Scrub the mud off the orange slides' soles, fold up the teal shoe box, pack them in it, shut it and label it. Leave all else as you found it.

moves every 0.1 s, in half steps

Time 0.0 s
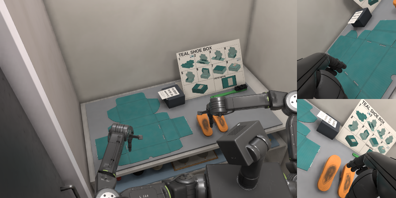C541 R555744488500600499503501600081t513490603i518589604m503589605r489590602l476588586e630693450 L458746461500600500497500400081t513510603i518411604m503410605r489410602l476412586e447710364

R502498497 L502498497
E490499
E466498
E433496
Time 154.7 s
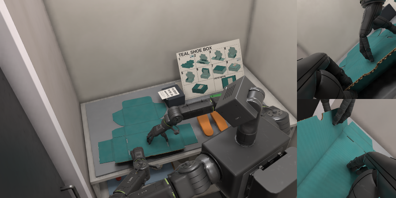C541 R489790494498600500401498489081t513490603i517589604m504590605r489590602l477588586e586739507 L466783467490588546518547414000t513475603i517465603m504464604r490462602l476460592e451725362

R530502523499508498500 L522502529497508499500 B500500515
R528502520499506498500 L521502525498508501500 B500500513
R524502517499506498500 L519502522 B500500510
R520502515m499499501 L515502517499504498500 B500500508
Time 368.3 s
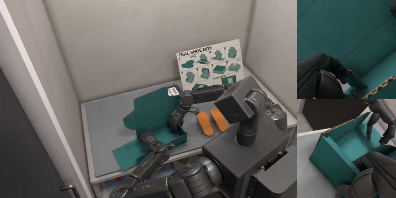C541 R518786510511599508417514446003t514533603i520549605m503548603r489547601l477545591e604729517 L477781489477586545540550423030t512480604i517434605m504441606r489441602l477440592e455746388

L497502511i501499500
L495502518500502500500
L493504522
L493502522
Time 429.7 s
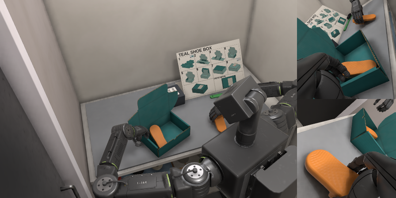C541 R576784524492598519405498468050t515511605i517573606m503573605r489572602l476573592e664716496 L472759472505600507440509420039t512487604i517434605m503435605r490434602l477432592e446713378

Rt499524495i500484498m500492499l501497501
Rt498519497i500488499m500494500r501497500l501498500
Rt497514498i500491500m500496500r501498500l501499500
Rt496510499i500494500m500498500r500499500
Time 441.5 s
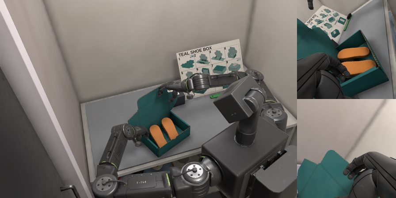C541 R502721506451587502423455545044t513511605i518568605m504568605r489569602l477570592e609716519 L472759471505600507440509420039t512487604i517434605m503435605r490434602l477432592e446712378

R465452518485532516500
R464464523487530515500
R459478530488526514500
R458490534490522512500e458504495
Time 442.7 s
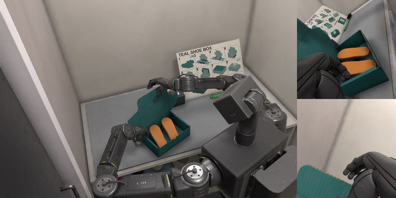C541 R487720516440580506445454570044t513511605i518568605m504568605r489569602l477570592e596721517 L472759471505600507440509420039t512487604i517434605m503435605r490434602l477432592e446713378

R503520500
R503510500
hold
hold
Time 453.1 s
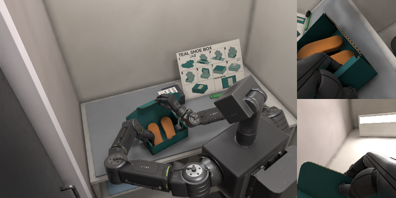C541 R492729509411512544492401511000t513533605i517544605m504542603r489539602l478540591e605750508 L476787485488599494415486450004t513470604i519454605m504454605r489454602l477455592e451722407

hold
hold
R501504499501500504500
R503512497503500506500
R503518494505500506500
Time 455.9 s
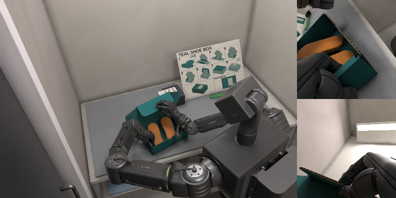C541 R492741509411502546499400502003t509531605i518545606m504549606r488552606l477550595e604756504 L476787485487599494415486450004t513470604i519454605m503454606r490454602l477456592e451722408

R500526500t500498500i499500499m500500499r500499499l500501500
R501522499t501499500i499500499m500500499r501499499l501499499
R501518499t501500500i500502500m500500499r501499499l500501499
R500514500t503495499i500510500m500506499r501504498l500508498
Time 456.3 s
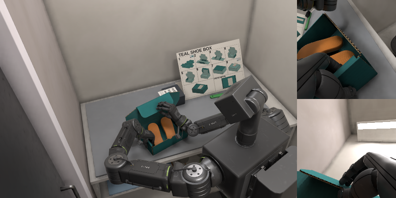C541 R493744509411504545498400504009t509527605i517546605m504552606r489557606l479552595e605756504 L476787485487599494414486450004t513470604i519454605m503454606r490454602l477456592e451722407

Rt504489499i500515500m500512499r501508497l498514496
Ri500512500m500512498r501506495l498513495
Rt501494500i501507500m500509498l498509496
Rt500499500r501499496
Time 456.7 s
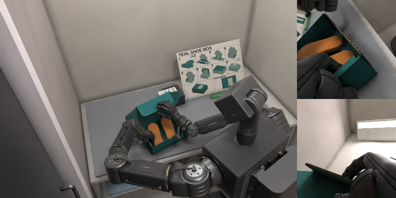C541 R493745509411504545498400505033t512517604i517560605m504565604r490566601l477566590e605756504 L476787485487599494414486450004t513470604i519454605m503454606r490454602l477456592e451722407

Rm500499501r501497498l500498501
Rt500501500m500495501
Rm500495501r500494499l500496502
Rm500495500r500493500
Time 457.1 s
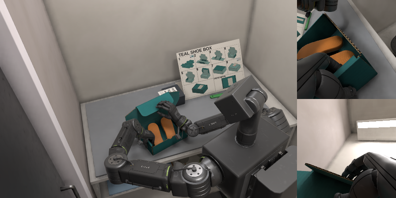C541 R493745509411504545498400505031t512518604i518560605m504563605r490564600l477564591e605756504 L476787485487599494415486450004t513470604i519454605m503454606r490454602l477456592e451722407

Rm500496500r499495500l500497501
Rm500496500r499494500
Rr499494500 Lt505466481i498518492m501508496r501506497l500503499
Rm499497500r500494501
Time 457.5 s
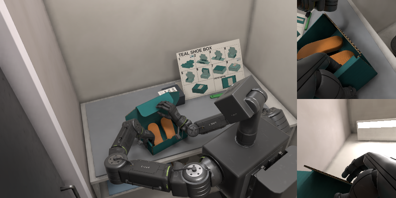C541 R493745509411504545498400505029t512518604i518560605m504560605r489562601l477562592e605756504 L476787485487599494414486450004t513470604i517455605m503454606r490454601l477456592e451722407

Rr500495501
Rt500496500i500504500m499503500r500500501l500505500 Lt503476490i500511495m501505498r500504498l501502499
R497496500t500493500i500507500m500508500r500504500l500508500 Lt501494499i501503499m500501500r500501500l501500500
R499488499m500509499r500505500 L497510497t500501500i501499500m500499500r500499500l500499500
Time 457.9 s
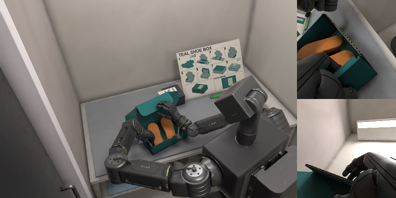C541 R493744509411504545498400505039t512514604i518565605m503565606r489566603l477568592e605756504 L476787485488599494415486450006t513472605i517454605m503454606r490454602l477456592e451722407

R499480496m501507499r501504500 L497508497t500501500i500498500m500498500r500498500l500498500
R502474493m501502500 L500500497t500501499i500498500m500498500r500497500l500498500
R505472493m500499500 L500492497t500502500i500498500m500497500r500497500l500498500
R507472490r500499499 L501486499t500506500i500493500m500492500r500493500l500492500
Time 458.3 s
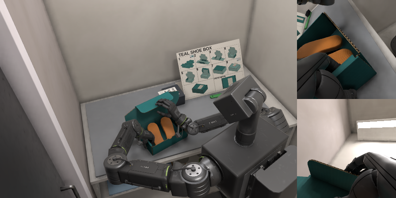C541 R493740508411505545497400505044t512511604i518568605m503569605r490569603l477570592e605755504 L475787484488599493415486450011t513474604i517451606m503450606r490451602l477453592e451722407

R510474488499500501500m500499500 L501480499t500504500i500493499m500492499l500490500
R515476484496500501500 L503474497t500502500i501495500m500495500
R522478480493500501500 L503464497m500499500r500498501l500495500
R526480476490500501500 L503452497
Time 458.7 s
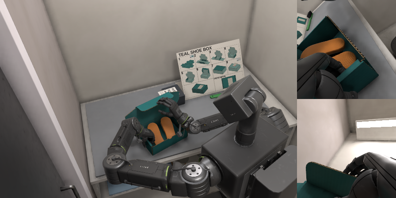C541 R495737506411506545498400508044t512511604i518568605m503568605r490568602l477570592e607755505 L475783484488599493415486449021t513477604i518444605m503444605r490445602l477443592e451720406

R531480472487502501500 L503442497
R532482473487502501500 L502438496
R528484477489502502500 L501440499
R522488482491500502500 L501452499e499476501
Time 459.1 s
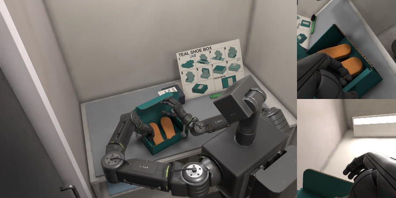C541 R500734502411509545498401515044t512511604i518568605m503568605r490568602l477570592e610756504 L475773484487599494415486449020t513477604i518444606m503444605r490445603l477443592e450716405

L503470500
hold
R503500497500500500500
hold
L501498499
hold
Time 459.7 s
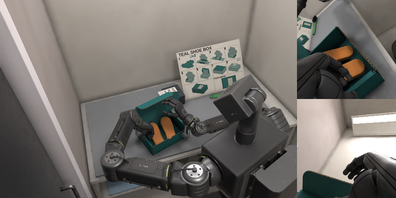C541 R501734501411509545498401517044t512511604i518568605m503568605r490568602l477570592e611756503 L476770484488599493415486449020t513477604i518444606m503444605r490445603l477443592e450714405

hold
hold
hold
L503498497
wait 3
R504498502497500500500 L495490494500492497500t500503500i500496500m500496500r500496500l500496500
R508500503494500500500 L486480491500482494500t500509500i500491500m500491500r500491500l500490500
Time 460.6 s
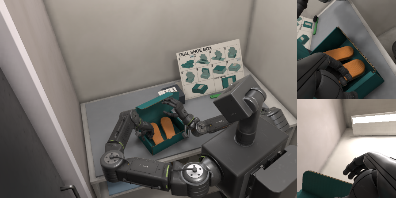C541 R501734501411510545498402517044t512511604i518568605m503568605r490568602l477570592e611756503 L475769484488599493416487448024t513479604i518442606m503442605r490442603l477440592e449714405

R512502508492502500500 L478468485502470493500t500511500i500489500m500489500r500490500l500489500
R515502508490502501500e510498505 L472460482502462490500r500491500
R517504509487502501500 L472460482503456489500
R521504511486500502500 L472462485502456487500t500502500
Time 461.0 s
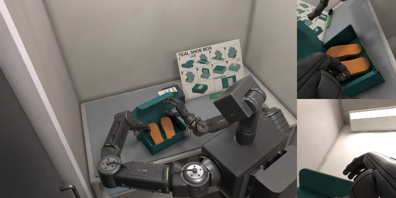C541 R503734503411512545499403524044t512511604i518568605m503568605r490568602l477570592e613756503 L471763481496600493429492431043t513488604i518433606m503433605r490432603l477431592e448712398

R521504514483500502500 L476468489502456487500e492484461
R524504514483502502500 L479474492502458487500
R524504514484502501500 L482478492503458489500
R524504514486502502500 L483482494503456489500
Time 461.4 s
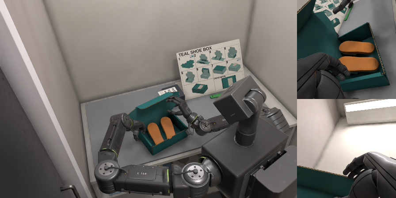C541 R507735505412516544500405533044t512511604i518568605m503568605r490568602l477570592e616757503 L467759480504600494447497415044t513489604i518433606m503433605r490432603l477431592e446710391

R523504516484502501500 L485484492503456489500
R525504518483502502500 L483484494502456490500
R528502518483502502500 L487484495502456490500
R530502518483502502500e527488502 L489486497502454490500
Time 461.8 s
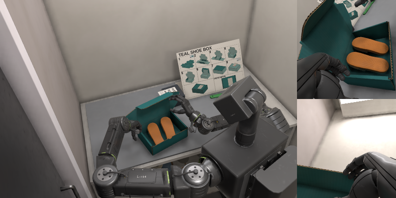C541 R510736508412519543501409542044t512511604i518568605m503568605r490568602l477570592e620756503 L465757479511599497471500404044t513489604i518433606m503433605r490432603l477431592e446709386

R530504521483502502500 L490488495502454490500
R530504521483502502500 L489488494503454492500
R529504522482502501500 L489488494503454492500
R530504524482502501500 L490488495503454492500
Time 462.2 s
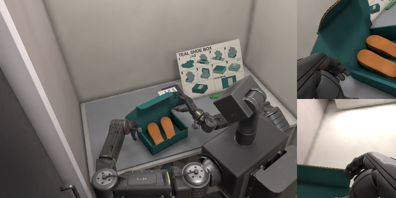C541 R515737512412523542502414551044t512511604i518568605m503568605r490568602l477570592e625754503 L463755479517599502497503400044t513489604i518433606m503433605r490432603l477431592e446708381

R530504524482502501500 L492488497503456489500
R533504524482502501500 L489490497503456489500
R532504525481502504500 L489490497502458490500
R530504524483502502500 L487490495502458490500e500494489
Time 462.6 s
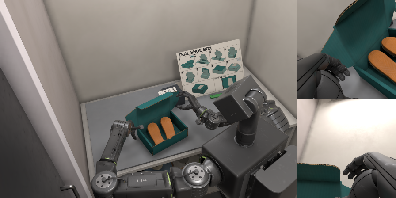C541 R520738516412526540503420560044t512511604i518568605m503568605r490568602l477570592e630752503 L461753479521597508522504403044t513489604i518433606m503433605r490432603l477431592e446707378

R530504527483500502500 L487488495503460489500
R530504529482502501500 L487488495503462489500
R531506531482502501500 L487488495503464489500
R531508534482502501500e530476505 L485488495503466489500
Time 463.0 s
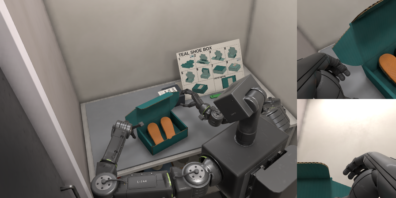C541 R525739521412530537504427568044t512511604i518568605m503568605r490568602l477570592e635749503 L458752478525596515543503410044t513489604i518433606m503433605r490432603l477431592e446707376

R533510535482502501500 L483488496505468487500e502496493
R534510537481502504500 L480486496506470486500
R534510540481502504500 L476484500509472486500
R534510540482502501500 L470484503513474488500
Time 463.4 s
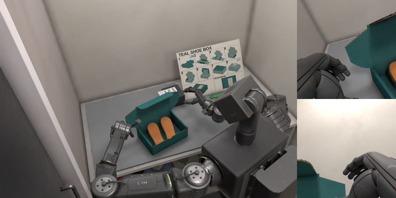C541 R530741527412532535505434575044t512511604i518568605m503568605r490568602l477570592e641745503 L455749479529593524559502419044t513489604i518433606m503433605r490432603l477431592e447706374

R531510539482502501500 L463484510523476490500
R528510539482502501500 L457482518530478491500
R524508538483502502500 L454484524534480493500
R520508536483502502500 L455486528538482494500
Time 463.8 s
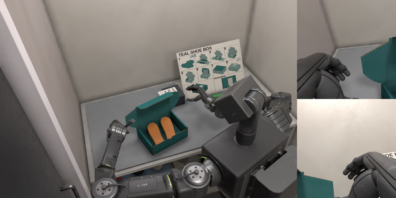C541 R534743534412536532506443582044t512511604i518568605m503568605r490568602l477570592e646741503 L447747482530586542568511428044t513489604i518433606m503433605r490432603l477431592e447708372

R513506534484502501500 L462490527540482496500
R507506534484502501500 L472492526540482496500
R499504531484502501500 L483496523538484494500
R493502528484502501500e488490511 L493498522537484493500
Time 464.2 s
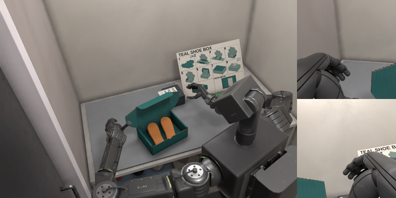C541 R535744540412538529507450587044t512511604i518568605m503568605r490568602l477570592e647739503 L442745488527573562576524439044t513489604i518433606m503433605r490432603l477431592e447712371

R486502526484502501500 L499502520536484494500
R485502525484502501500 L504502519536486494500
R481502523484500501500 L505504517536486494500
R477502519484500501500 L509502516533488494500
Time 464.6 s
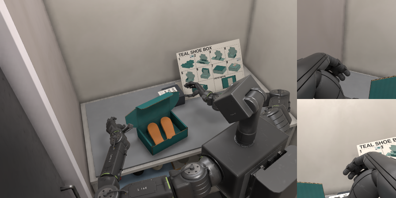C541 R532745544412540526508459591044t512511604i518568605m503568605r490568602l477570592e644739505 L442745492524559577581532451044t513489604i518433606m503433605r490432603l477431592e448720371

R474500513487500501500 L512502516530488494500
R473502506 L514502515526490495500
R472502496 L518502516521490497500
R471504486 L525502515519492496500
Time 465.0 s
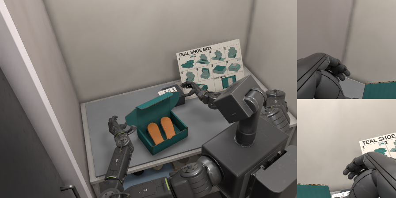C541 R527746545412541524508463592044t512511604i518568605m503568605r490568602l477570592e639740507 L445746495520547586585536460044t513489604i518433606m503433605r490432603l477431592e449728373

R470506479 L533502515514494498500
R468504475 L539502516511496498500e505528523
R468502475e463514507 L539502516
R470500476 L538500517
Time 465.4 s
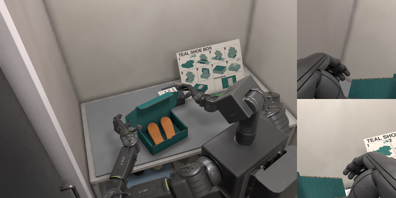C541 R521747541412541524508463592044t512511604i518568605m503568605r490568602l477570592e633743507 L450746498519541589586537465044t513489604i518433606m503433605r490432603l477431592e450733376

R473498479499500501500 L531498515
R478498482 L525498512
R486498488 L518498508
hold
